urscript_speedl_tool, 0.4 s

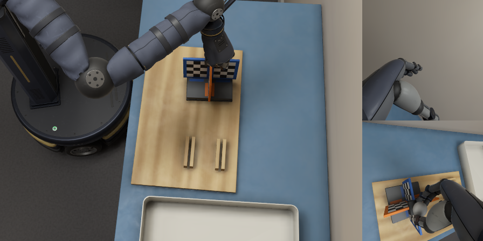R 66 1180 661, -28 90 32, 59 43 -69, 24, tips 15 26 124, 24 65 125, 6 66 125, -10 42 56, -22 42 51. L 24 1020 1088, 59 -11 -80, -81 -2 -59, 96, tips 15 12 123, 21 -106 124, 4 -106 125, -13 -107 122, -28 -104 102. Camera 1375, -2 93 36, 100 2 0

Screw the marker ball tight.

speedl(in_tool([-0.005, 0.001, 0.000, 0.01, 0.78, 1.66]), a=5) # right
rq_move(230) # right
set_thumb([0.000, 0.000, 0.000]) # right
set_index([0.000, 0.000, 0.000]) # right
set_middle([0.000, 0.000, 0.000]) # right
set_ring([0.000, 0.000, 0.000]) # right
set_little([0.000, 0.000, 0.000]) # right
speedl(in_tool([0.000, 0.000, 0.000, 0.00, 0.00, 0.00]), a=5) # left
rq_move(0) # left
set_thumb([0.000, 0.000, 0.000]) # left
set_index([0.000, 0.000, 0.000]) # left
set_middle([0.000, 0.000, 0.000]) # left
set_ring([0.000, 0.000, 0.000]) # left
set_little([0.000, 0.000, 0.000]) # left
